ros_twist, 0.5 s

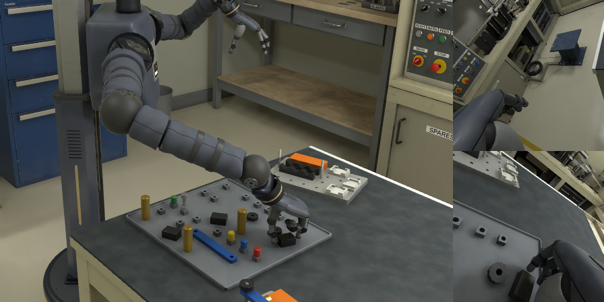R 475 -540 27, 0 0 -100, 93 37 0, 31, tips 15 15 124, 15 79 125, 6 43 74, -10 40 66, -21 39 59. L 423 293 256, 0 0 -100, -100 0 0, 96, tips 15 12 123, 21 -106 124, 4 -106 125, -12 -107 122, -28 -104 102. Base. Camera 275 -1794 802, 4 91 -41, 100 -3 3

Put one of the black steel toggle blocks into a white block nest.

right_twist: {linear: {x: 0.000, y: 0.000, z: 0.000}, angular: {x: 0.00, y: 0.00, z: 0.00}}
right_gripper: {position: 0.023}
right_thumb: {thumb_x: 0.000, thumb_y: 0.007, thumb_z: 0.000}
right_index: {index_x: 0.000, index_y: -0.021, index_z: 0.000}
right_middle: {middle_x: 0.000, middle_y: 0.000, middle_z: 0.000}
right_ring: {ring_x: 0.000, ring_y: 0.000, ring_z: 0.000}
right_little: {little_x: 0.000, little_y: 0.000, little_z: 0.000}
left_twist: {linear: {x: 0.000, y: 0.000, z: 0.000}, angular: {x: 0.00, y: 0.00, z: 0.00}}
left_gripper: {position: 0.096}
left_thumb: {thumb_x: 0.000, thumb_y: 0.000, thumb_z: 0.000}
left_index: {index_x: 0.000, index_y: 0.000, index_z: 0.000}
left_middle: {middle_x: 0.000, middle_y: 0.000, middle_z: 0.000}
left_ring: {ring_x: 0.000, ring_y: 0.000, ring_z: 0.000}
left_little: {little_x: 0.000, little_y: 0.000, little_z: 0.000}
cmd_vel: {linear: {x: 0.000, y: 0.000}, angular: {z: 0.000}}
